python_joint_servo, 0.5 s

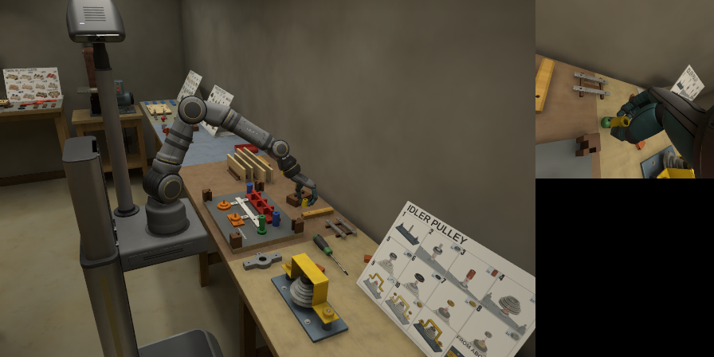R joints -23 22 -39 106 -12 25 43, 530 -132 149, 0 0 -100, 73 -69 0, 17, tips 13 23 104, 18 52 105, 3 54 105. Torso joints 583. Base. Camera -80 -1103 765, 39 82 -42, 91 -42 2
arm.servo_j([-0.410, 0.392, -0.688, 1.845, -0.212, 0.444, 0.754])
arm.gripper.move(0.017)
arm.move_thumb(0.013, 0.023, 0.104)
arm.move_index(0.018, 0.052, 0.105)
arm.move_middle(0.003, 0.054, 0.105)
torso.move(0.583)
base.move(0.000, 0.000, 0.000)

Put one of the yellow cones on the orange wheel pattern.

arm.servo_j([-1.163, 0.214, -1.058, 2.124, -0.615, 0.726, 1.577])
arm.gripper.move(0.002)
arm.move_thumb(0.013, 0.030, 0.103)
arm.move_index(0.017, 0.049, 0.105)
arm.move_middle(0.004, 0.051, 0.105)
